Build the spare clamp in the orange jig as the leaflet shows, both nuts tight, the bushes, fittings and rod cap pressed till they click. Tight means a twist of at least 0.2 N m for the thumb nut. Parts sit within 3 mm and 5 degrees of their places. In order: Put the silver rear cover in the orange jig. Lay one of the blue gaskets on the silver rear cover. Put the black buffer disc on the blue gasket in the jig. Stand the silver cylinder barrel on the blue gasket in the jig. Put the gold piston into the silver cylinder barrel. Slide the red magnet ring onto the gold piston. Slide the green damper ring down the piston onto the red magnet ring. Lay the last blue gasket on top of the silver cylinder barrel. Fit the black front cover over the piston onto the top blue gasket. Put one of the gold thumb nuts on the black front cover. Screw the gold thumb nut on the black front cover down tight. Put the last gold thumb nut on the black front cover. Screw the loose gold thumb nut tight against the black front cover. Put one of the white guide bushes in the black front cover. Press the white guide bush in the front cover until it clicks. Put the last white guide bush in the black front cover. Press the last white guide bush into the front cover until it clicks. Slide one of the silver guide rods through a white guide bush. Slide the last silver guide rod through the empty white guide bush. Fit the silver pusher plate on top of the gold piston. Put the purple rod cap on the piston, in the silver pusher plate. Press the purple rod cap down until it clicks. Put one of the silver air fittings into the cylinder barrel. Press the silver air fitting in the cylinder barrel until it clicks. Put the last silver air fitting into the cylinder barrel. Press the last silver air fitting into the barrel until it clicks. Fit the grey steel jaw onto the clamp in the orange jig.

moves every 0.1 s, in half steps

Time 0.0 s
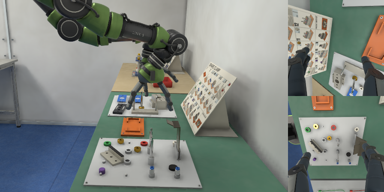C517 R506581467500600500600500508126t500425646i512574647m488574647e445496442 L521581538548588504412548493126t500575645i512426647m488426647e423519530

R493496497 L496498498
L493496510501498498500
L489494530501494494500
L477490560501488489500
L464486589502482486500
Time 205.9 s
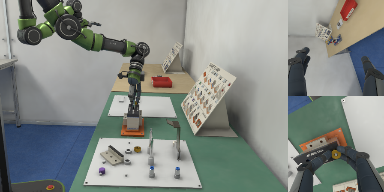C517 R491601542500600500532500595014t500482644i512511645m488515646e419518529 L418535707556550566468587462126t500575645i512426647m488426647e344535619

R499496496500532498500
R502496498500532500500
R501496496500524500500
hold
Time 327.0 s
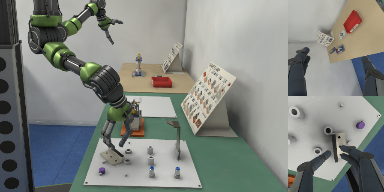C517 R477612456490599493419488443023t500479645i512520646m488519646e406530503 L456531698556550566468587462126t500575645i512426647m488426647e381530611

R496532503
R496540503
R498536500
R498522500
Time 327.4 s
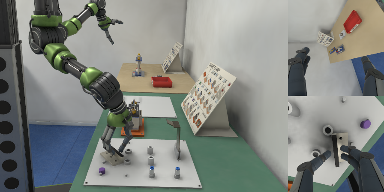C517 R477618456490599493419488443023t500479645i512520646m488519646e407530502 L456531698556550566468587462126t500575645i512426647m488426647e382530611

hold
hold
hold
Rt500504500i500497500m500496500
R498500500t500505500i500496500m500495500
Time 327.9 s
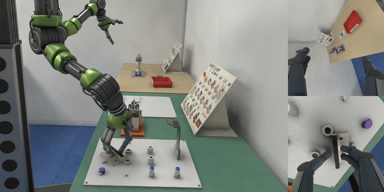C517 R477619456490599493419488443020t500481645i512518646m488518647e407530501 L456530698556550566468587462126t500575645i512426647m488426647e381530611

hold
Rt500505500i500496500m500495500
Rt500505500i500496500m500495500
Rt500505500i500496500m500495500
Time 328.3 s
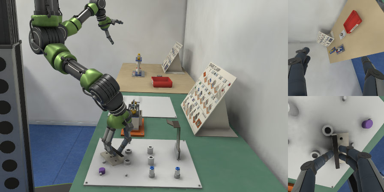C517 R477619456490599493419488443011t500486645i512515646m488513647e407530501 L456531698556550566468587462126t500575645i512426647m488426647e381530611

Rt500502500i500496500m500499500
Rt500499500i500496501
Rt500505498i500498499m500495498
Rt500515493i500491496m500487495
Rt500524488i500484492m500481492
Rt500525486i500481491m500479490
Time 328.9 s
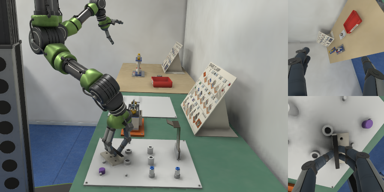C517 R477619456490599493419488443006t500488645i512512646m488511647e407530501 L456531698556550566468587462126t500575645i512426647m488426647e382530611

R498496500500498498500
R498480502500494498500i500481491
R499462506499486496500
R501452516498462490500m500479490
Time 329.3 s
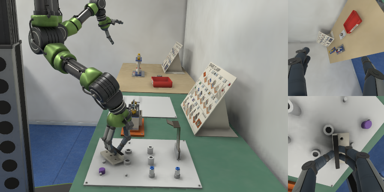C517 R477617456492599493420489441005t500490644i512512646m488511647e406530502 L456530698556550566468587462126t500575645i512426647m488426647e381530611

R503452526497440486500
R505458536495420483500
R505462540491412481500
R508468541486408480500
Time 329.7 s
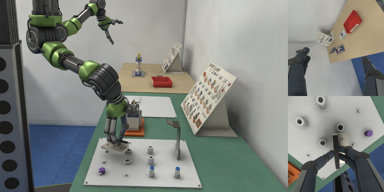C517 R478611460502599489442492419005t500490644i512512646m488511647e403530505 L456530698556550566468587462126t500575645i512426647m488426647e381530611

R506472542485408482500
R506474542481408483500
R506474542477408484500
R506476542471408485500
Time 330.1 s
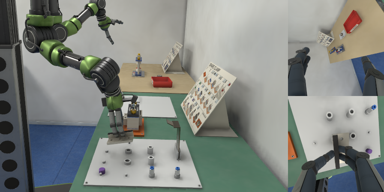C517 R480606468521597484495485401005t500490644i512512646m488511647e399529507 L456531698556550566468587462126t500575645i512426647m488426647e381530611

R506476542469410487500
R506476542466410490500t500522488i500480490
R508476541464412494500
R508474541463412497500
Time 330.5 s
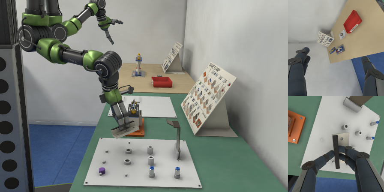C517 R481603473534592481536469412005t500490644i512512646m488511647e394529508 L456531698556550566468587462126t500575645i512426647m488426647e381530611

R508474541464412501500
R508474541464412504500
R508474541465412508500
R508474541465412510500
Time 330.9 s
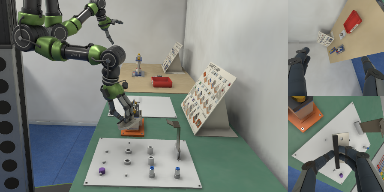C517 R483598481543588482576454454005t500490644i512512646m488511647e390528506 L456531698556550566468587462126t500575645i512426647m488426647e382530611

R510472541466410512500
R510474541466410512500
R510474541466410512500
R508474541465412510500
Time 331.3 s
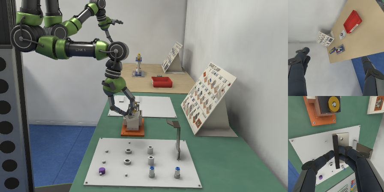C517 R485595487545588487589454499005t500490644i512512646m488511647e390528503 L456531698556550566468587462126t500575645i512426647m488426647e382530611

R508472541465412510500
R508474541465412508500
R510472541465410506500
R510474541464410504500
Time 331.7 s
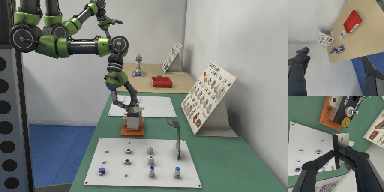C517 R487590494545589492579464550005t500490644i512512646m488511647e389528500 L456531698556550566468587462126t500575645i512426647m488426647e381530611

R510474543464410504500
R510474541464412504500
R510472541465412506500
R510472541465412508500
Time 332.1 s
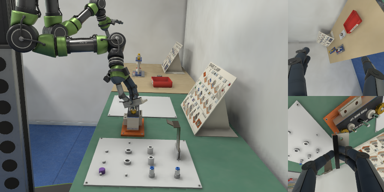C517 R489586502545589498539483591005t500490644i512512646m488511647e388528496 L456531698556550566468587462126t500575645i512426647m488426647e381530611

R510474541466412512500
R510474541466412516500
R509474539467412520500
R509474539470412524500
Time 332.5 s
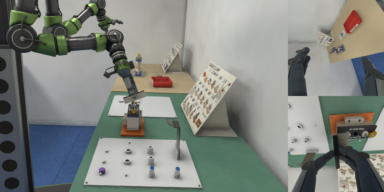C517 R491582509537593501491503600005t500490644i512512646m488511647e388528494 L456531698556550566468587462126t500575645i512426647m488426647e382530611

R511474539470412526500
R511474539474410527500
R511476539479410528500
R511480539483410530500t500521489i500480489m500478489
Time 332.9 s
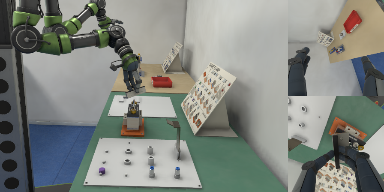C517 R492578516521598501443511581005t500490644i512512646m488511647e391528495 L456531698556550566468587462126t500575645i512426647m488426647e382530611

R511484537485410529500
R513488536489408528500
R513496538493408530500
R513510538499408529500
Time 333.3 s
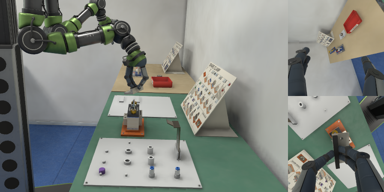C517 R494577521506600501413505548005t500489644i512511646m488511647e396529497 L456531698556550566468587462126t500575645i512426647m488426647e381530611

R513526536503414528500
R509542525504434522500
R504550513503460514500
R501540506503480506500
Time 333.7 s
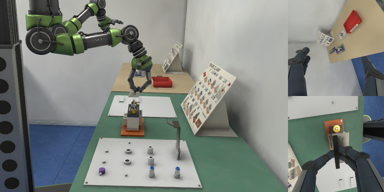C517 R496583527489599500401489504005t500489644i512511646m488511646e402530500 L456531698556550566468587462126t500575645i512426647m488426647e381530611

hold
hold
hold
hold
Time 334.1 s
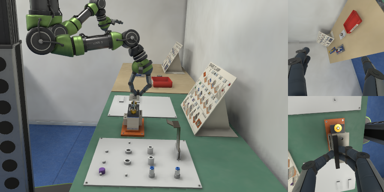C517 R496586527489599500401489500005t500489644i512511646m488511646e402530500 L456531698556550566468587462126t500575645i512426647m488426647e381530611

hold
hold
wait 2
R500506498503500504500
R500510500505500507500
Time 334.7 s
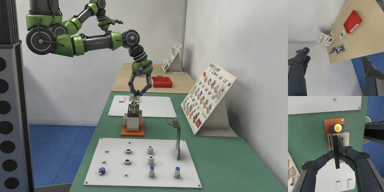C517 R496586527488599501401488500005t500489644i512511646m488511646e402530500 L456531698556550566468587462126t500575645i512426647m488426647e381530611

R502510500
R500506500
R500506498
R498510498
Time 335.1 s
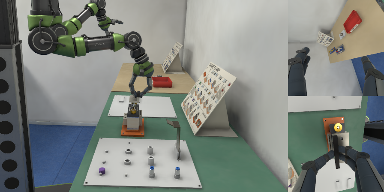C517 R496588528486599503401486500005t500489644i512511646m488511646e404530500 L456531698556550566468587462126t500575645i512426647m488426647e381530611

R498516498
R498520498
R498520498
R500518498
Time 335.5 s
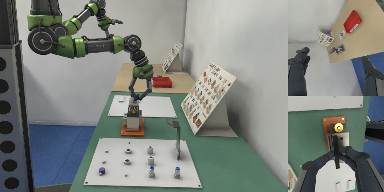C517 R496591527486599503401486500005t500489644i512511646m488511646e404530500 L456531698556550566468587462126t500575645i512426647m488426647e381530611

R500512498
hold
R498502500
hold
hold
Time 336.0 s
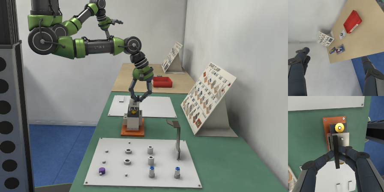C517 R496592527486599503401486500005t500489644i512511646m488511646e404530500 L456531698556550566468587462126t500575645i512426647m488426647e381530611

hold
Rt500511495i500489495m500488495
Rt500499500i500499500m500499500
Rt500499500i500501500m500501500
Rt500498500i500503500m500503500
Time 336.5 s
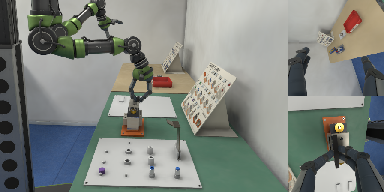C517 R496593527486599503401486500009t500487645i512513646m488513647e404530500 L456531698556550566468587462126t500575645i512426647m488426647e381530611

Rt500498500i500503500m500504500
Ri500503500
Ri500501500m500502500
hold
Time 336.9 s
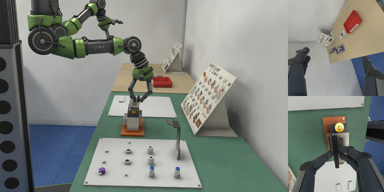C517 R496592528486599503401486500013t500485645i512515646m488516647e404530500 L456531698556550566468587462126t500575645i512426647m488426647e381530611

R498498498t500498500m500501500
Ri500501500
R498488498
R498474498t500499501
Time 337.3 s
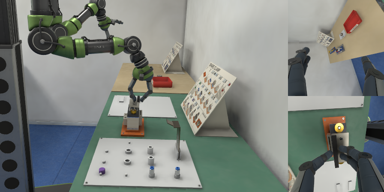C517 R496592527486599503401486500016t500483645i512516646m488516647e404530500 L456531698556550566468587462126t500575645i512426647m488426647e381530611

R500462498
R498460498i500501501
R498466498t500499500
hold
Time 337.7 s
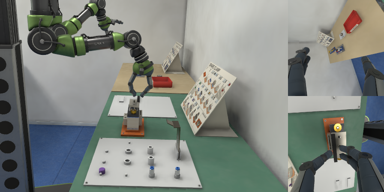C517 R496586527486599503401486500017t500482646i512517647m488516647e404530500 L456531698556550566468587462126t500575645i512426647m488426647e381530611

hold
R500496500
hold
hold
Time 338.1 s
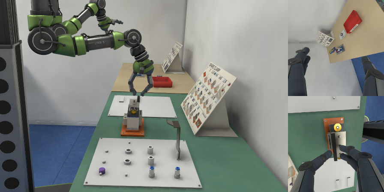C517 R496585527486599503401486500018t500482646i512517647m488516647e404530500 L456531698556550566468587462126t500575645i512426647m488426647e381530611

hold
R492484479500506500500t500497500i500503500m500504500
R485474454498516500500t500494500i500506500m500507500
R475482417496530503500
R465502388492540503500
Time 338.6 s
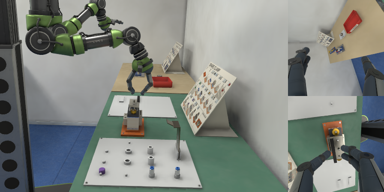C517 R495583524486599503401486505025t500478646i512520647m488520647e401530500 L456531698556550566468587462126t500575645i512426647m488426647e381530611

R458524371491546504500
R457538364491548504500
R457546364491550504500
R456548362489550504500
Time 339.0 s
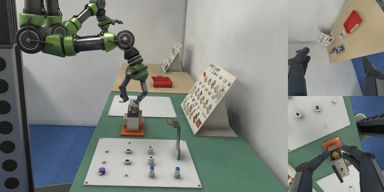C517 R489586503484599503406484530030t500476646i512523647m488523647e394529501 L456530698556550566468587462126t500575645i512426647m488426647e381530611

R459550363489550504500
R458550361489548504500
R456550362489548504500
R456550362487548504500
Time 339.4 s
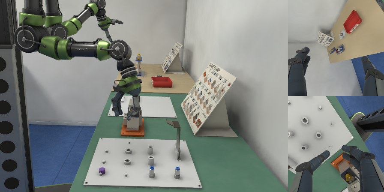C517 R483594481483598503418484555030t500476646i512523647m488523647e393529504 L456531698556550566468587462126t500575645i512426647m488426647e382530611

R456550362486550503500
R458550361486550503500
R458550361486550503500
R458550361486548503500
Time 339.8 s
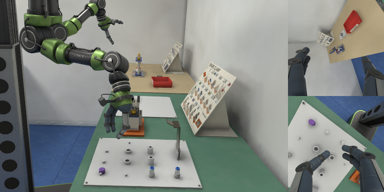C517 R475604457481598502440487579030t500476646i512523647m488523647e399529506 L456531698556550566468587462126t500575645i512426647m488426647e382530611

R459548363487548504500
R458548367487546504500
R466546392488538502500
R475544421492528501500
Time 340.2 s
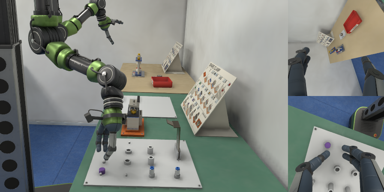C517 R470611438480598501460490591030t500476646i512523647m488523647e408530501 L456531698556550566468587462126t500575645i512426647m488426647e382530611

R486532456
hold
hold
hold
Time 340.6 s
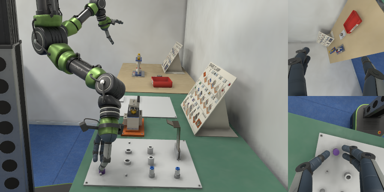C517 R467616430479598501469492595030t500476646i512523647m488523647e411530498 L456530698556550566468587462126t500575645i512426647m488426647e381530611

R498498500498500500500
hold
hold
hold
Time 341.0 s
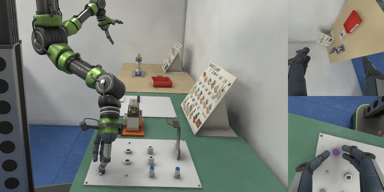C517 R467616430479598500469493595030t500476646i512523647m488523647e411530498 L456530698556550566468587462126t500575645i512426647m488426647e381530611

hold
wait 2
R498514500
R496526503
R496534503
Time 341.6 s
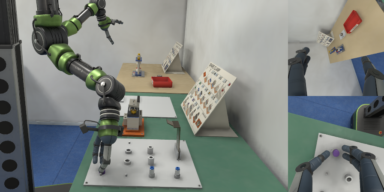C517 R467617430479598500469493595030t500476646i512523647m488523647e411530498 L456530698556550566468587462126t500575645i512426647m488426647e381530611

R498530502
R498520502
R498510500
hold
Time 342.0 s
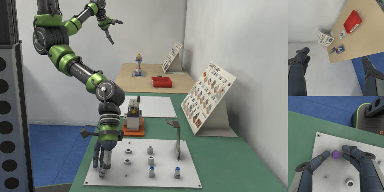C517 R467621431479598500469493595030t500476646i512523647m488523647e412530497 L456530698556550566468587462126t500575645i512426647m488426647e381530611

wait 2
Rt500508500m500490500
Rt500514499
Rt500518498
Rt500519496
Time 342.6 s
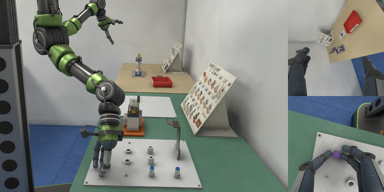C517 R467621430479598500469494595022t500481646i512523647m488517647e413530497 L456530698556550566468587462126t500575645i512426647m488426647e381530611

Rt500518495m500493498
Rt500512495m500488496
Rt500505496m500486495
Rt500500495
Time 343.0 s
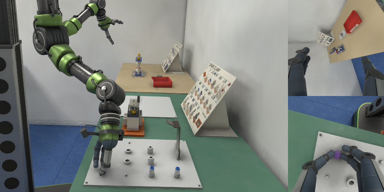C517 R468621430480598499469494595014t500488645i512523647m488516647e413530497 L456530698556550566468587462126t500575645i512426647m488426647e381530611

Rt500495496
Rt500493496
Rt500492500
Rt500493503
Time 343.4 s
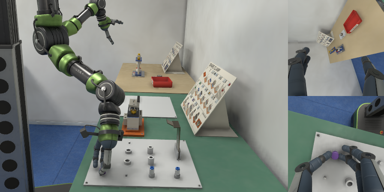C517 R467621431479598500469493595019t500481642i512523647m488512646e412530497 L456531698556550566468587462126t500575645i512426647m488426647e381530611

Rt500497506
hold
R498490498t500500503
R499474504t500500501m500492497
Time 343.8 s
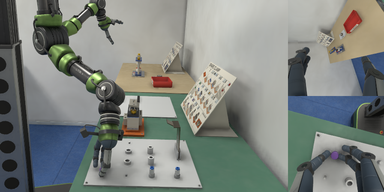C517 R467621431479598500469493595024t500476647i512523647m488511646e412530497 L456531698556550566468587462126t500575645i512426647m488426647e381530611

R504456524t500501500
R512444555t500500501m500495498
R520442588t500499501
R523444614
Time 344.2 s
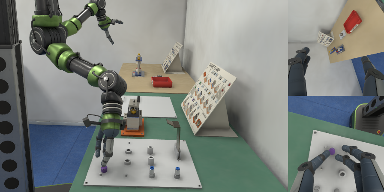C517 R469613438479598500469494595021t500476648i512523647m488504643e407530501 L456530698556550566468587462126t500575645i512426647m488426647e381530611

R527448623
R528452629
R528454629
R528456629
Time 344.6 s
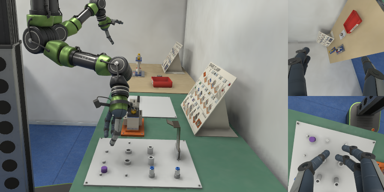C517 R473606456479598499469494595021t500475649i512523647m488504643e401530504 L456531698556550566468587462126t500575645i512426647m488426647e382530611

R530456629
R530456631
R530456631
R530456631
